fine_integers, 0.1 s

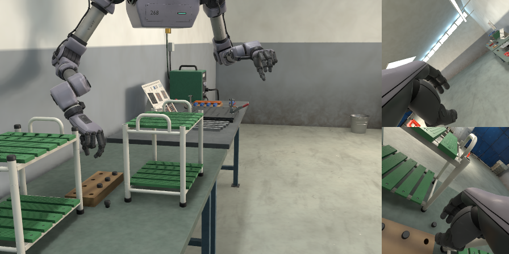R 360 -395 179, -1 -2 -100, 75 66 -2, 28, tips 15 25 125, 22 69 125, 5 68 126, -11 40 66, -27 38 60. L 394 280 431, 63 -11 -77, -74 24 -63, 43, tips 15 -18 124, 23 -76 126, 5 -75 126, -11 -40 66, -27 -38 60. Base. Camera 1706 -618 556, -89 39 -21, 40 91 0
36048,-39528,17871,-12872,-28635,294,2839,1507,2496,12468,2240,6852,12540,500,6816,12581,-1130,4001,6586,-2712,3799,5964,39382,28046,43060,-15540,20727,-6806,4281,1477,-1783,12421,2309,-7588,12556,500,-7539,12565,-1128,-3972,6582,-2703,-3755,5955,0,0,0

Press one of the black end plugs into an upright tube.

34998,-38666,14968,-15369,-27465,240,2866,1516,2497,12472,2249,6845,12542,500,6811,12584,-1154,3975,6602,-2743,3792,5973,39381,28051,43061,-15538,20728,-6811,4262,1484,-1761,12422,2343,-7590,12555,500,-7545,12561,-1157,-4037,6524,-2721,-3764,5898,-18,-3,0
